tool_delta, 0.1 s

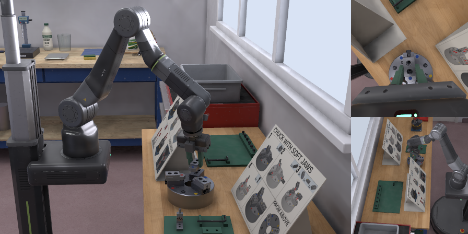R 82 682 1430, 11 97 22, 90 0 -43, 30. Base. Camera 805, 0 33 94, 100 -1 0

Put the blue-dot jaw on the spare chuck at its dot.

R509499504500500500470 B500500500
